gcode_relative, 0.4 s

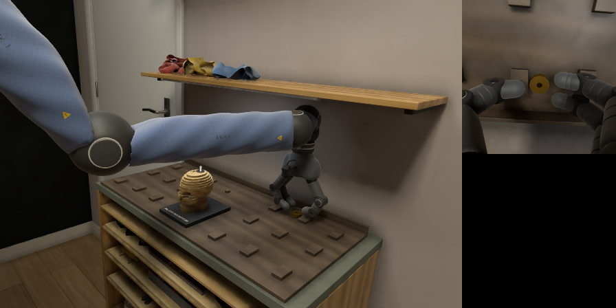R 819 -652 32, 2 0 -100, 26 97 0, 36, tips 0 -30 158, 15 29 160, -15 28 160. Base. Camera -22 -901 441, 84 47 -28, 50 -87 4

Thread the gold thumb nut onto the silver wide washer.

G91 G1 X0.2 Y-0.3 Z-5.4 A0.0 B0.0 C0.0 S36.7
